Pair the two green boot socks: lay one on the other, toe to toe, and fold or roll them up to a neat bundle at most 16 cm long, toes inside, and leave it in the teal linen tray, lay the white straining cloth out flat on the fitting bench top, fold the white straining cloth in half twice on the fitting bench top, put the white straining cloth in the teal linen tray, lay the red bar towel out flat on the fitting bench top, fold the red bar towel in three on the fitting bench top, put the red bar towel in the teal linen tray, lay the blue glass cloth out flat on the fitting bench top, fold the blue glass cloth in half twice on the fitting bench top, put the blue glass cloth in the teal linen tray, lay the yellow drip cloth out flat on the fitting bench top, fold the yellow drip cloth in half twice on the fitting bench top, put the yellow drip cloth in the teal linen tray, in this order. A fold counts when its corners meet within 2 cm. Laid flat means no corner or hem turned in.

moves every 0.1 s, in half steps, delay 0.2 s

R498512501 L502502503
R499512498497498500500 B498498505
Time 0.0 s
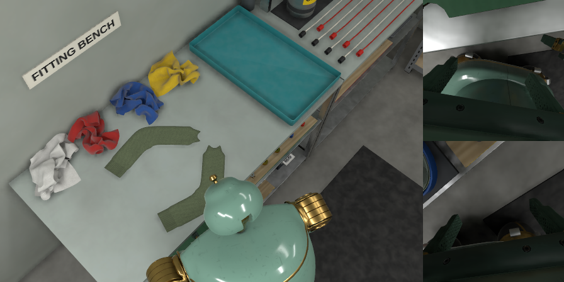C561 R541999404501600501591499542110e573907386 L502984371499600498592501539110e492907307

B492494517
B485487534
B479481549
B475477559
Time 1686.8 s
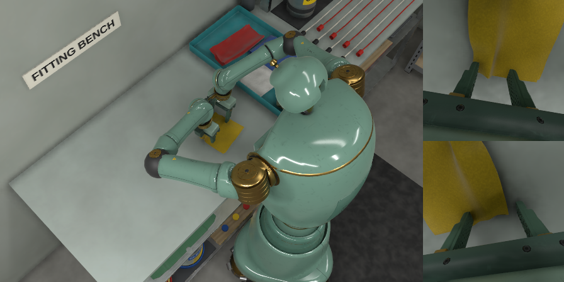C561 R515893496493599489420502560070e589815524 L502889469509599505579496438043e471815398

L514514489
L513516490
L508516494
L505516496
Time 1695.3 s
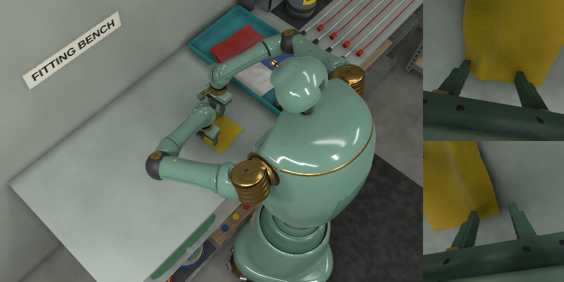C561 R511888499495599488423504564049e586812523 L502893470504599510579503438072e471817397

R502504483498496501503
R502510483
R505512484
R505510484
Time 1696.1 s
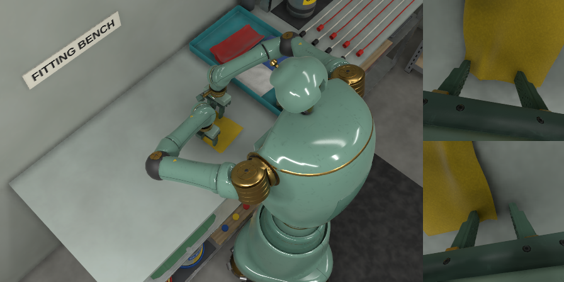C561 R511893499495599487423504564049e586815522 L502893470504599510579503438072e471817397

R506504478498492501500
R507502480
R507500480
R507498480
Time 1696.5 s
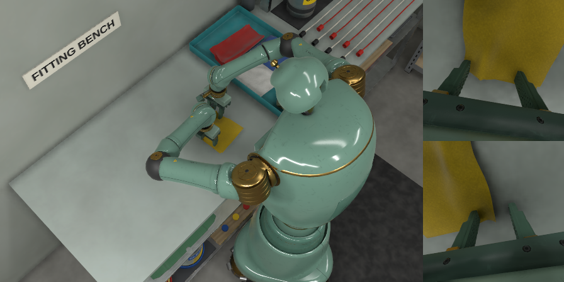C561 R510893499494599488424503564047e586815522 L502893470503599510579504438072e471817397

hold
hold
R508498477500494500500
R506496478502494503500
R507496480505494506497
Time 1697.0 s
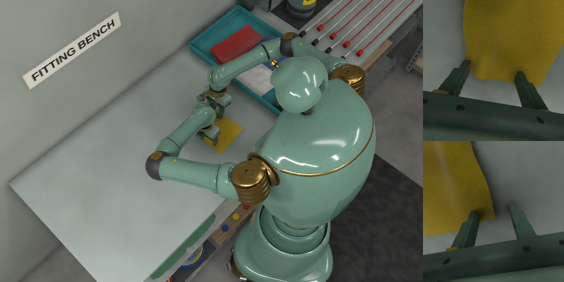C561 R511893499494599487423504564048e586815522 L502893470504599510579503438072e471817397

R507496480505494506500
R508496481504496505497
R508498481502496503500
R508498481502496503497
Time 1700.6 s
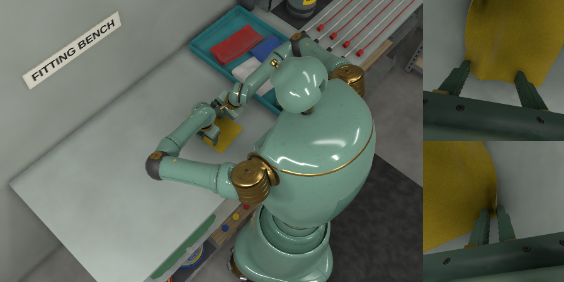C561 R513892497462591515429461559014e596819526 L502893470504599510579503438072e471817397

R505504496488500484509
R505504496489498486500
R504504495
R504504495498500497500
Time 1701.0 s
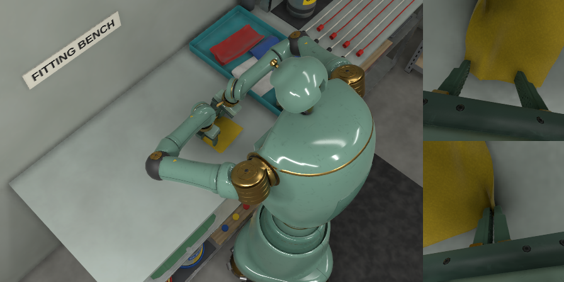C561 R514892496471596508426473562010e594817526 L502893470504599510579503438072e471817397

hold
hold
hold
R503504498500500497500
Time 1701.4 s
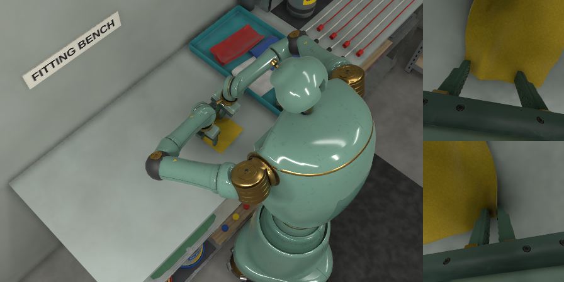C561 R514892496475597504425478562013e593816525 L502893470504599510579503438072e471817397

R503504498494500492500
R505504496490500487497
R506504495489500486500
R507504492489500486500
R506502491489498486500
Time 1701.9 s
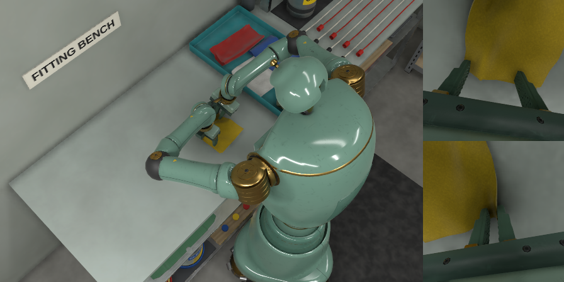C561 R514893496480598500424484563010e592816525 L502893470504599510579503438072e471817397

R504500489489496488497
R504500489492498493500
R506502488498498497497
R508500487
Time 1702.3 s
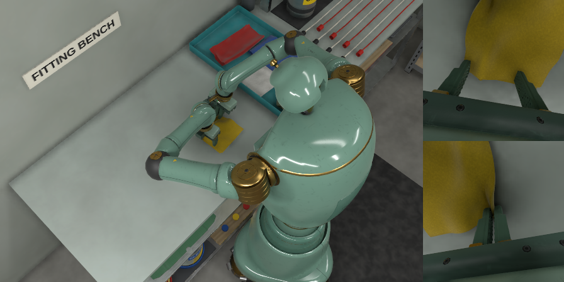C561 R514893496489599492423497564005e590815524 L502893470504599510579503438072e471817397

R508502487500498500504
hold
R507500490
hold
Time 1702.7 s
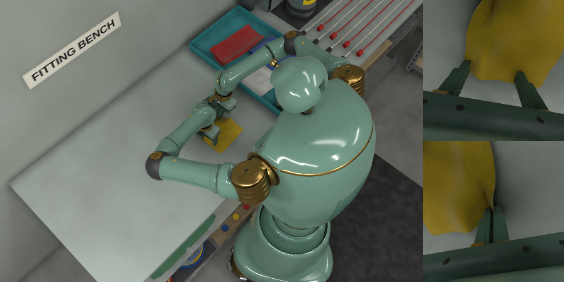C561 R515893496490599491423499564002e589815524 L502893470504599510579503438072e471817397

hold
hold
L502498496
L502490496
L498484501
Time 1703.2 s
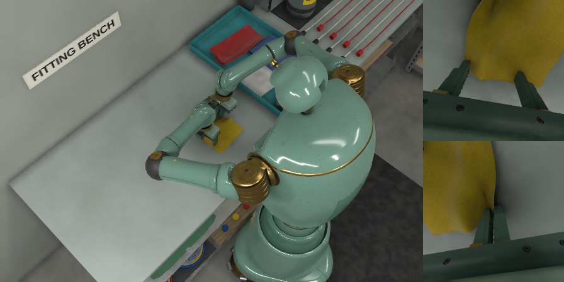C561 R515893496490599490423499564004e590815524 L502893470504599510579503438072e471817397

R504500489 L490478507498500501497
L486478515
L484478519500500500497
L483482518
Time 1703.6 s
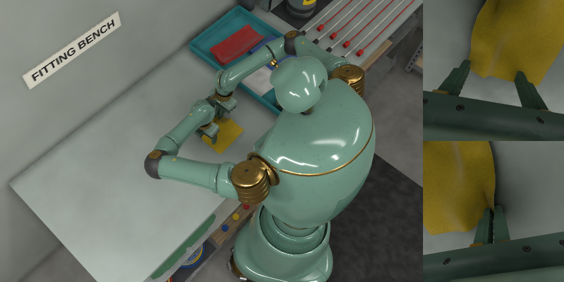C561 R515893496490599490423499564004e590815524 L500889471503599509579503438069e470815397

L485488514498502501497
L490494510
L496498508500502500497
hold
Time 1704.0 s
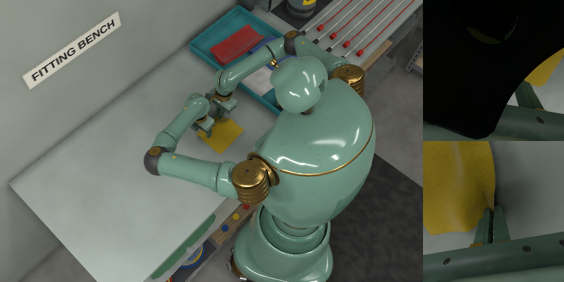C561 R515893496490599490423499564004e590815524 L496886475504600509578503438063e470812399

L506500498501500502497
hold
L508498497500502500497
hold
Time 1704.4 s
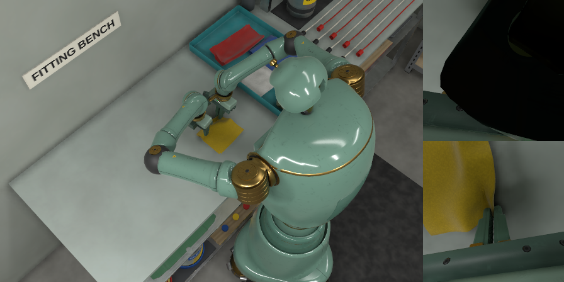C561 R515893496490599490423499564004e590815524 L494885476504600509579503438057e471812400

L508500497500502500497
L508500497
L508500497500502500497
L510502500497506500500
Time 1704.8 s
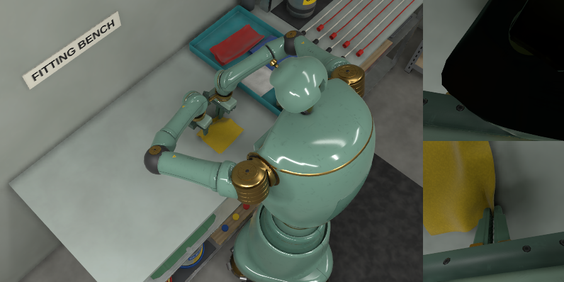C561 R515893496490599490423499564004e590815524 L494885476504600509578503438051e471812400

L513504500495510496497
L513506500494512495500
L513506500495512494497
L514508499495512494500
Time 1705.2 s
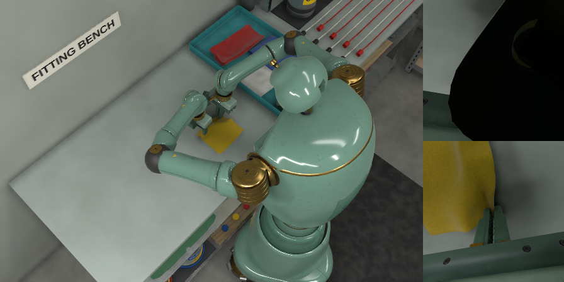C561 R515893496490599490423499564004e590815524 L495886477505600507577500436045e471813401

L516508498495510494497
L516506498
L518504497499504498497
L516504495499504498500
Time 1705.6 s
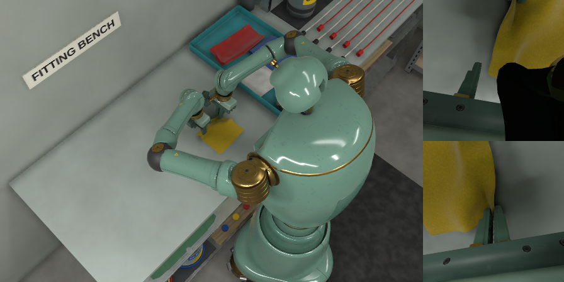C561 R515893496490599490423499564004e590815524 L495888478510599502573494432039e473814403

L515502496500506500497
L515500496
L516498495502504499500
hold
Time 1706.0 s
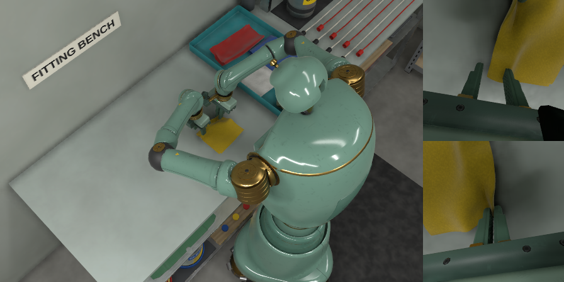C561 R515893496490599490423499564004e590815524 L495890478511599501572492431033e473815404

hold
hold
hold
L516502495
L516508495
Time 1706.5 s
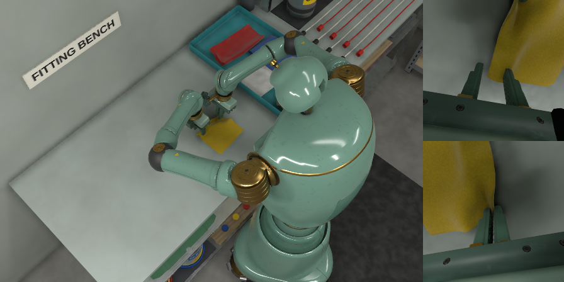C561 R515893496490599490423499564004e590815524 L494890478512599501573492432033e473815404

L518510494
L519508496
L519506496
L519504496
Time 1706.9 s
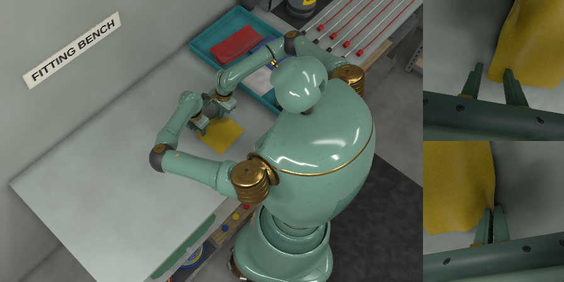C561 R515893496490599490423499564004e590815524 L494892478512599501573492432033e474816403

L518504497
L516502495
L518500494
L516498495
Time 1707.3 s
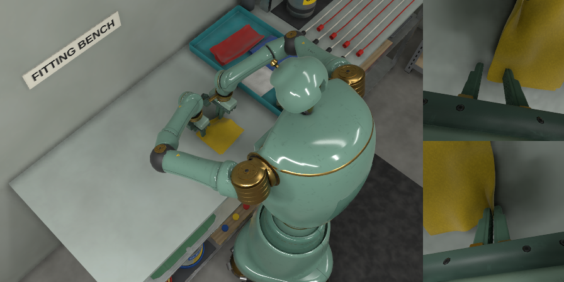C561 R515893495490599490423499564004e590815524 L494893478512599501573492432033e474817404

hold
hold
L519498496500506500496
hold
L520498493502504499497
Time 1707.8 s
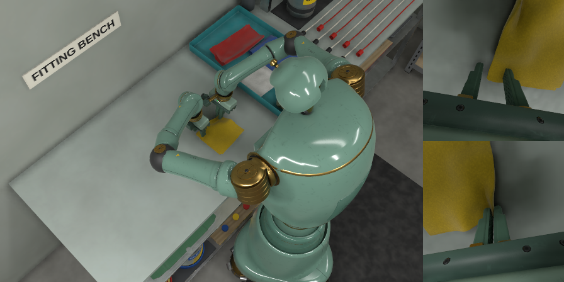C561 R515893495490599490423499564004e590815524 L494893478512599501573492432033e474817404

L521498492500504497500
L522498493498506497497
L522498493498506497500
L522498493499506496497
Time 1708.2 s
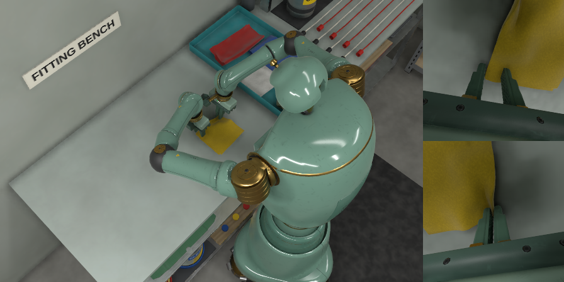C561 R515893495490599490423499564004e590815524 L495893477512599501573491432026e474817404

hold
L521496494
hold
L521498494
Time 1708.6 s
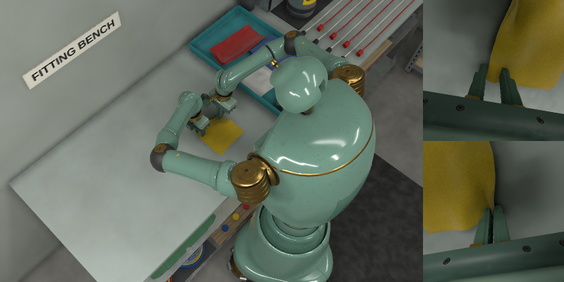C561 R515893495490599490423499564004e590815524 L495893477514599499572489432021e474817404

L518498494504504502500
L516496495508504507504
L514496495511504512500
L512498496514502515497
L510498497512502516500
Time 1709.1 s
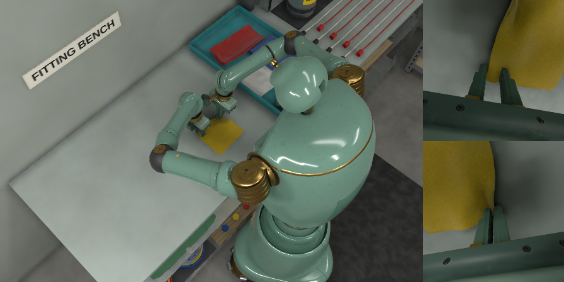C561 R515893495490599490423499564004e590815524 L495893477512599501573492432025e474817403

L506498495511502514497
L505500496512500513500
L505500496514500515497
L505500496512500516500
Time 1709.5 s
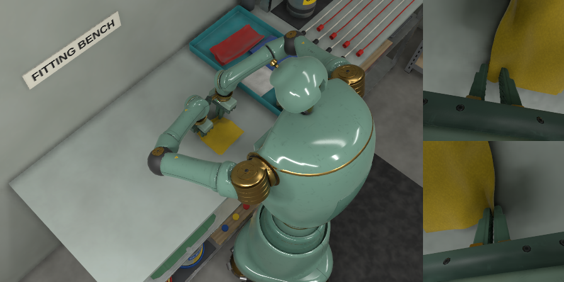C561 R515893496490599490423499564004e590815524 L495892477501600510573506431019e472817400

L505502496513500518500
L503502498514500519500
L503502498516500518500
L505504496515500516500
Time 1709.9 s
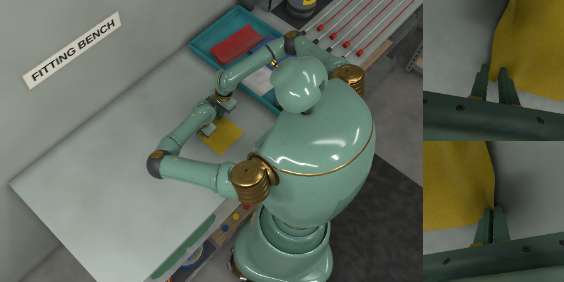C561 R515893496490599490423499564004e590815524 L495892477490597520571521433017e472818398

L505504496513500518505
L505504496512500516500
L506508495507500510500
L505508494504500505500
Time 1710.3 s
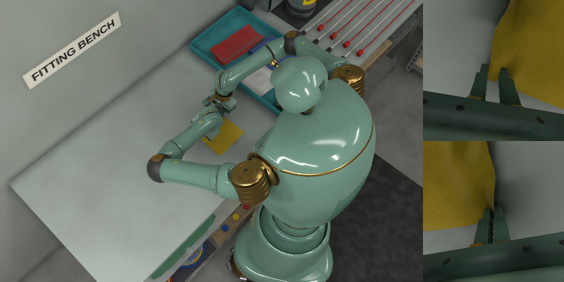C561 R515893495490599490423499564004e590815524 L495891477478592532568538437021e472820396

hold
hold
L504508495497500500503
L504508495497500500506
